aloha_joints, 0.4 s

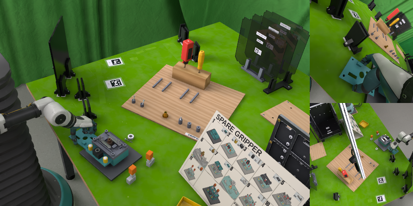R joints -22 7 107 7 -48 -9, 314 -266 18, 0 -9 -100, 99 17 -1, 73, tips 15 3 125, 23 91 125, 6 91 125, -10 43 56, -22 42 51. Torso joints 455. Base. Camera -92 -1220 1088, 48 58 -66, 78 -62 3
[-0.391, 0.129, 1.874, 0.120, -0.843, -0.162, 0.76, 0.015, 0.003, 0.125, 0.023, 0.091, 0.125, 0.006, 0.091, 0.125, -0.010, 0.043, 0.056, -0.022, 0.042, 0.051, 0.455, 0.000, 0.000, 0.000]

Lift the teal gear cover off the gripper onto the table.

[-0.386, 0.128, 1.855, 0.122, -0.830, -0.165, 0.61, 0.018, 0.047, 0.117, 0.022, 0.066, 0.123, 0.006, 0.070, 0.122, -0.010, 0.044, 0.056, -0.021, 0.041, 0.051, 0.455, 0.000, 0.000, 0.000]
